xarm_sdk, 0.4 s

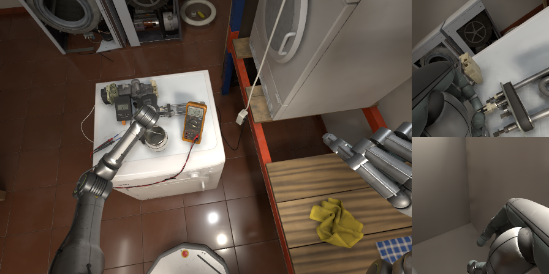R 578 60 663, 30 88 -36, -51 47 72, 14, tips 18 33 148, 18 79 149, 7 52 88, -12 48 78, -25 47 71. L 665 657 6, 8 9 -99, -63 -76 -12, 0, tips 20 -45 127, 22 -65 129, 8 -53 75, -12 -51 67, -26 -50 61. Camera 372 153 965, 31 22 -93, 59 -81 1
right.set_servo_cartesian([578.0, 60.2, 663.0, 116.8, 36.2, 177.8])
right.set_gripper_position(104)
right.move_thumb(18.0, 33.5, 147.6)
right.move_index(17.8, 79.0, 148.8)
right.move_middle(7.5, 51.6, 88.1)
right.move_ring(-11.7, 47.9, 78.4)
right.move_little(-25.1, 46.5, 70.8)
left.set_servo_cartesian([664.8, 656.9, 5.5, -173.0, -0.5, -39.7])
left.set_gripper_position(0)
left.move_thumb(19.7, -44.8, 126.6)
left.move_index(22.1, -65.0, 129.4)
left.move_middle(7.7, -53.4, 74.7)
left.move_ring(-12.2, -51.0, 67.0)
left.move_little(-26.2, -49.8, 60.8)

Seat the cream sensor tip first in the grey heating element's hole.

right.set_servo_cartesian([578.1, 60.2, 663.0, 116.8, 36.2, 177.8])
right.move_thumb(17.9, 33.6, 147.7)
right.move_index(17.5, 78.4, 148.7)
right.move_middle(7.5, 51.9, 88.0)
right.move_ring(-11.8, 48.3, 78.0)
right.move_little(-25.5, 46.5, 70.0)
left.set_servo_cartesian([668.9, 652.9, 6.1, -173.0, -0.5, -39.7])
left.set_gripper_position(4)
left.move_thumb(22.9, -61.8, 117.2)
left.move_index(26.1, -47.4, 118.3)
left.move_middle(7.7, -52.7, 75.4)
left.move_ring(-12.4, -51.2, 66.8)
left.move_little(-25.8, -49.8, 60.7)
